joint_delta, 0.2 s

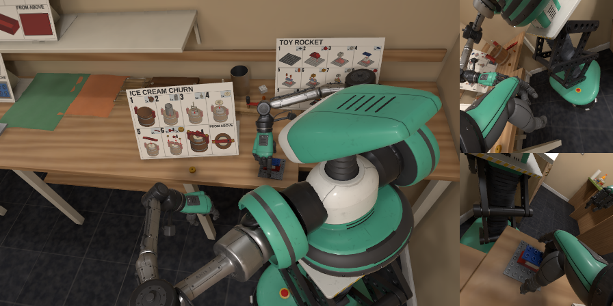R joints 90 29 -96 91 120 -77 -77, 388 -15 40, -10 -10 -99, -72 70 0, 72, tips 15 -12 123, 15 106 124, 7 43 74, -10 40 66, -21 39 59. L joints 60 110 -61 129 133 -74 -94, 275 316 121, 0 0 -100, 26 97 0, 29, tips 15 -16 124, 15 -77 125, 6 -43 74, -10 -40 66, -22 -39 59. Torso joints 206. Base. Camera -219 371 1076, 57 -21 -79, -49 -86 -12

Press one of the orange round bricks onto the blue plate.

R509504508510506492511490t500510502i500489502m500501500r500500500l501500500 L500500500500500500500501t500500500i500500500m500499499r500500500l500500499 B500500500
